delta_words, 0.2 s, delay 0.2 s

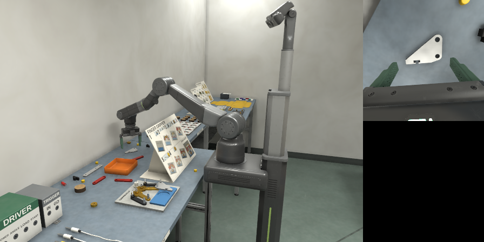R -332 597 1728, 0 100 0, 88 0 47, 110. Base. Camera 644, 0 24 97, 100 0 0

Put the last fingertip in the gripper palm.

R left 1 down 30 cw 1 B500500500
